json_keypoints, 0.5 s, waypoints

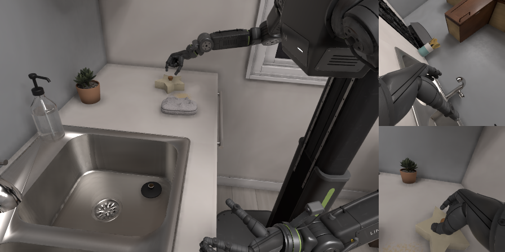R 469 -423 1010, 35 38 -86, 86 -50 13, 23, tips 12 15 105, 12 64 106, 5 36 62, -8 34 55, -18 33 50. L 346 409 1073, 84 -51 17, -52 -86 -3, 81, tips 13 10 103, 18 -89 104, 3 -89 105, -11 -90 102, -24 -88 86. Base. Camera 427 674 1472, -4 -82 -58, -100 2 5
{"right": {"points": [427.2, -468.0, 1113.0, 450.7, -412.2, 1007.2, 487.5, -433.7, 1012.7], "thumb": [12.5, 14.5, 104.6], "index": [12.2, 63.9, 105.7], "middle": [5.5, 36.4, 62.1], "ring": [-8.0, 34.3, 55.4], "little": [-18.2, 33.1, 49.9]}, "left": {"points": [245.1, 470.8, 1051.8, 319.8, 366.0, 1070.9, 371.9, 452.0, 1074.3], "thumb": [12.6, 10.3, 103.3], "index": [17.8, -89.0, 104.3], "middle": [3.3, -89.5, 105.3], "ring": [-10.6, -90.1, 102.1], "little": [-23.7, -87.9, 85.7]}, "base": [0.0, 0.0, 0.000]}

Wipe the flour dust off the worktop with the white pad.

{"right": {"points": [419.4, -396.1, 1120.7, 435.2, -367.1, 1003.3, 475.7, -363.6, 1017.5], "thumb": [12.6, 14.7, 104.7], "index": [12.1, 63.6, 105.7], "middle": [5.4, 36.5, 62.3], "ring": [-8.0, 34.3, 55.5], "little": [-18.1, 33.2, 50.0]}, "left": {"points": [245.3, 470.7, 1051.8, 320.0, 365.9, 1070.9, 372.1, 451.9, 1074.3]}, "base": [-0.1, -0.1, 0.000]}
